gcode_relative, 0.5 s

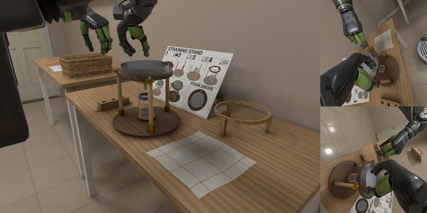R 427 171 308, 44 18 -88, -33 94 3, 44, tips 15 17 125, 24 76 126, 7 77 125, -10 40 66, -21 39 60. L 357 334 306, 15 14 -98, -47 88 5, 44, tips 14 -17 124, 24 -76 125, 6 -76 125, -10 -40 66, -22 -39 59. Base. Camera 100 -415 395, 53 76 -38, 82 -57 -1

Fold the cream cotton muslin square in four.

T1 G91 G1 X2.7 Y-71.0 Z-3.7 A0.8 B6.2 C-15.2 S44.1
T1 M100 (index) 0.0 -0.2 -1.0
T2 G91 G1 X6.7 Y-71.3 Z-0.8 A-2.5 B1.9 C10.4 S44.3
